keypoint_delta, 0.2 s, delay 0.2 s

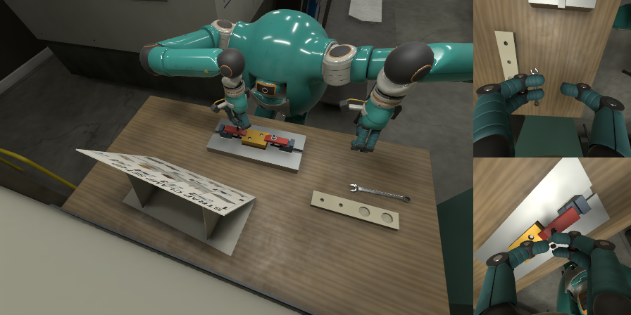R -43 558 493, 0 100 0, -54 0 84, 2, tips 0 -12 129, 12 7 130, -12 7 131. L 292 498 355, 0 100 0, 32 1 95, 22, tips 0 20 130, 12 -18 130, -12 -19 130. Base. Camera 660, -8 84 54, 100 9 0

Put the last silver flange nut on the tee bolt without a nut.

R498508497492500508496499501t500502499i500497498m500497498 L500500500502500504499500496t500500500i500500500m500500500 B500500500
